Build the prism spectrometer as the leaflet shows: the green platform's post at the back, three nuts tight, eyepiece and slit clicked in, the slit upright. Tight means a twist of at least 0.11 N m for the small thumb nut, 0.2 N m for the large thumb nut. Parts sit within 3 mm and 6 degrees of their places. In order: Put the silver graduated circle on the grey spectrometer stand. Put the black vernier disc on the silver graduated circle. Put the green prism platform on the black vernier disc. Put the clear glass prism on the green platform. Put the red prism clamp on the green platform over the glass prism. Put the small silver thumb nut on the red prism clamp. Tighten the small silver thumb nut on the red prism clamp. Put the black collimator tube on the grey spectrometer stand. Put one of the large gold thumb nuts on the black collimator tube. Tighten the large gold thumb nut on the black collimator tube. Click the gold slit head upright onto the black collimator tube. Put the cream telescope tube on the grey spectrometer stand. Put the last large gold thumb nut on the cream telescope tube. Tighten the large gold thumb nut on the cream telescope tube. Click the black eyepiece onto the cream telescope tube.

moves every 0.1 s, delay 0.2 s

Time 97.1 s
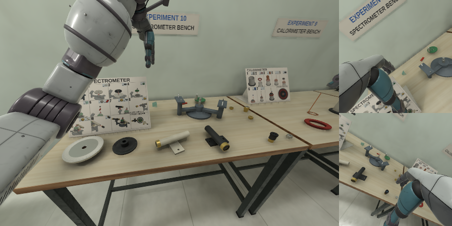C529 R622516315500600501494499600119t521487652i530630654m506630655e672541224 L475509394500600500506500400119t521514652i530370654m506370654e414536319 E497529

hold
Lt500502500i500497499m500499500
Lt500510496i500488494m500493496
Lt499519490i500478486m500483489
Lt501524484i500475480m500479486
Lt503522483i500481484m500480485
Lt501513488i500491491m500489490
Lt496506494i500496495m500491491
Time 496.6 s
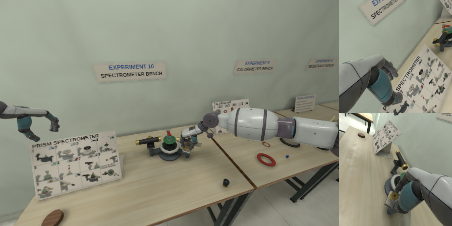C529 R528632385500600499406500535011t521539653i523583655m509556587e639553310 L348584357500600500481500402052t521478653i533406654m509405654e334576230 E491529

Rt487502500i512498500
Rt483507500i517493500
Rt485509499i513492499
Rt494509499i506492499
Rt502510499i498492499
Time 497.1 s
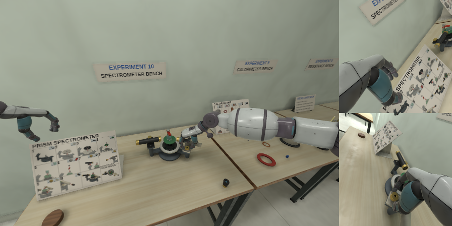C529 R528632385500600499406500535010t507539653i538582655m509556587e639553310 L348584357500600500481500402052t521478653i533406654m509405654e334576230 E491529

Rt507510500i495491499
Rt508506500i495493499
Rt507503500
Rt507502499i495495498
Rt509502499i494496498
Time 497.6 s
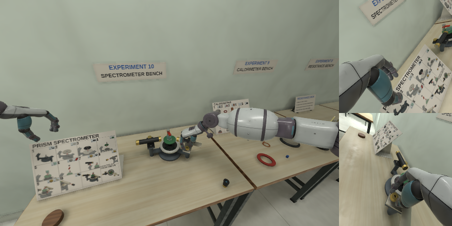C529 R528632385500600499406500535000t506548653i539576655m509556587e639553310 L348584357500600500481500402052t521478653i533406654m509405654e334576230 E491529

Rt510502499i493496498
Rt511503499i492496498
Rt511504498i492495497
Rt511505498i493494498
Rt510506498i495493498
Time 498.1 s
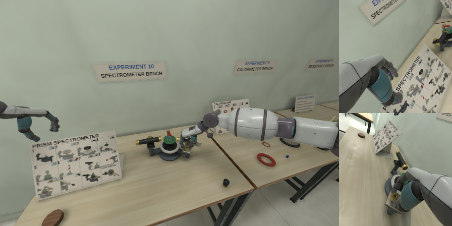C529 R528632385500600499406500535006t514542653i530581655m509556587e639553310 L348584357500600500481500402052t521478653i533406654m509405654e334576230 E491529

Rt505498500i497501500
Rt503496500i499503500
Rt502495500i500505500
Rt497496500i503503500
Rt490500500i510500500
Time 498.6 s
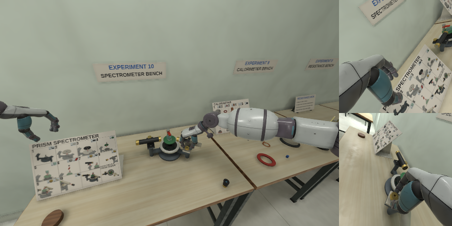C529 R528632385500600499406500535012t522537653i523584655m509556587e639553310 L348584357500600500481500402052t521478653i533406654m509405654e334576230 E491529

Rt483505500i515495500
Rt483509500i515492500
Rt491509499i509491499
Rt500510499i501491499
Rt506510499i496491498
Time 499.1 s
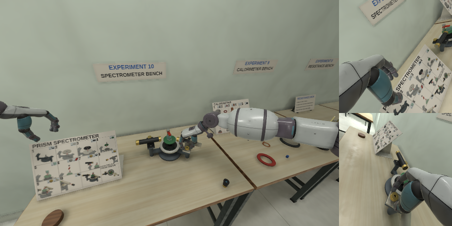C529 R528632385500600499406500535007t504540653i540581655m509556587e639553310 L348584357500600500481500402052t521478653i533406654m509405654e334576230 E491529

Rt507509499i494491498
Rt507504500i496494499
Rt507503500i495495499
Rt509502499i495496498
Rt509502499i493496498
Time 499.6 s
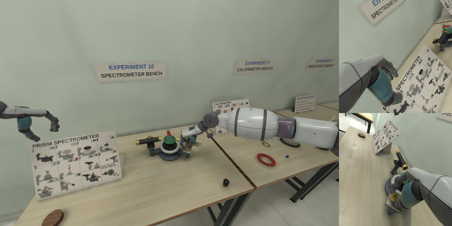C529 R528632385500600499406500535000t507548653i539576655m509556587e639553310 L348584357500600500481500402052t521478653i533406654m509405654e334576230 E491529

Rt511502498i493496497
Rt511503498i492495498
Rt512504498i493494498
Rt510506498i494493498
Rt508507498
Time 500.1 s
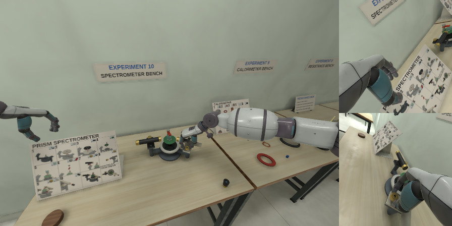C529 R528632385500600499406500535007t515541652i529581655m509556587e639553310 L348584357500600500481500402052t521478653i533406654m509405654e334576230 E491529

Rt503497500i497502500
Rt502495500i499505500
Rt500495500i501505500
Rt493498500i507502500
Rt486503500i514497500
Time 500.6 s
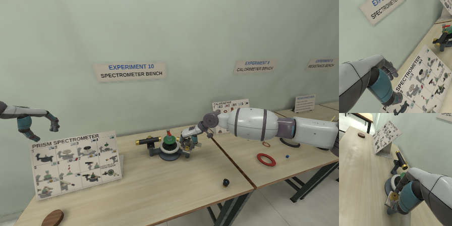C529 R528632385500600499406500535014t522537653i523585654m509556587e639553310 L348584357500600500481500402052t521478653i533406654m509405654e334576230 E491529

Rt483508500i516492500
Rt488510500i512491500
Rt496509500i504492500
Rt503509500i497491499
Rt507509499i495491498
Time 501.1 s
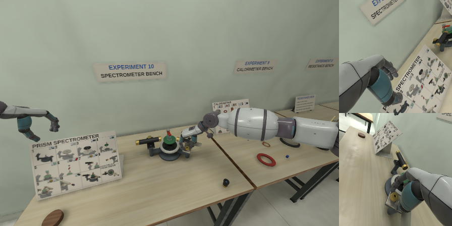C529 R528632385500600499406500535004t504543653i542578655m509556587e639553310 L348584357500600500481500402052t521478653i533406654m509405654e334576230 E491529

Rt507505499i495493498
Rt507503499i496495498
Rt508502499i495495498
Rt509502499i494496498
Rt510502499i493496498
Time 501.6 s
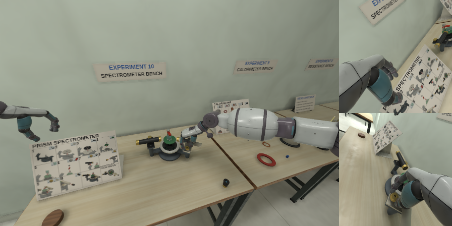C529 R528632385500600499406500535000t507547652i538576655m509556587e639553310 L348584357500600500481500402052t521478653i533406654m509405654e334576230 E491529

Rt511503499i492495498
Rt511504498i492495498
Rt511505498i493494498
R500500499t509507498i495493498
Rt504498500i497501500
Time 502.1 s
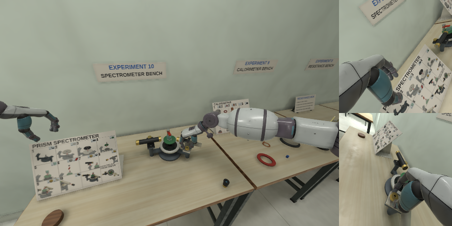C529 R528632385500600499406500535008t517541653i527581655m509556587e639553310 L348584357500600500481500402052t521478653i533406654m509405654e334576230 E491529

Rt502496500i499504500
Rt501495500i500505500
Rt496497500i504503500
Rt489501500i511499500
Rt483506500i516494500
